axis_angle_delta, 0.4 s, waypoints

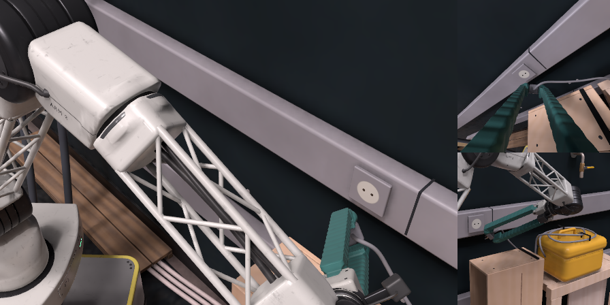R 861 -195 920, 24 84 -49, 40 -55 -74, 39. Camera 655 -814 1636, -2 77 -64, 100 3 0

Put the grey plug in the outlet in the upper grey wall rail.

position: -0.4 1.2 0.6; rotation: 0.71 0.14 -0.69 17.0; gripper: 2.9
